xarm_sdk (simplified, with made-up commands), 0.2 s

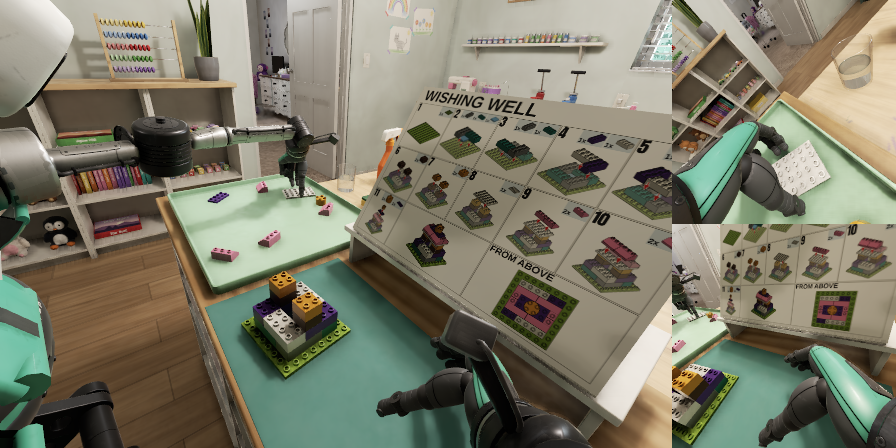R 463 -292 64, 0 70 -72, 100 0 0, 96, tips 15 -12 123, 21 106 124, 4 106 125, -13 107 122, -28 104 102. L 781 347 30, 1 1 -100, -41 -91 -1, 69, tips 13 5 124, 21 -79 125, 4 -79 126, -10 -41 66, -22 -39 59. Camera 222 -382 393, 63 62 -48, 72 -70 4
right.set_servo_cartesian([462.6, -291.7, 63.6, -179.7, -44.2, 89.8])
right.set_gripper_position(850)
right.move_thumb(15.0, -12.0, 123.1)
right.move_index(21.1, 105.7, 124.2)
right.move_middle(4.0, 106.2, 125.3)
right.move_ring(-12.5, 106.7, 121.6)
right.move_little(-28.1, 104.4, 102.2)
left.set_servo_cartesian([781.1, 346.8, 29.7, -179.3, 0.0, -24.4])
left.set_gripper_position(612)
left.move_thumb(12.6, 4.9, 124.2)
left.move_index(20.8, -79.1, 125.2)
left.move_middle(4.0, -79.5, 125.6)
left.move_ring(-9.6, -40.6, 66.2)
left.move_little(-21.5, -39.3, 59.5)

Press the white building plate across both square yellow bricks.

right.set_servo_cartesian([462.7, -291.7, 63.5, -179.7, -44.2, 89.8])
left.set_servo_cartesian([781.4, 346.8, 26.2, -179.2, 0.0, -24.5])
left.set_gripper_position(609)
left.move_thumb(12.4, 4.9, 124.1)
left.move_index(21.1, -79.6, 125.2)
left.move_middle(4.0, -79.3, 125.6)
left.move_ring(-9.7, -40.6, 66.3)
left.move_little(-21.4, -39.3, 59.5)
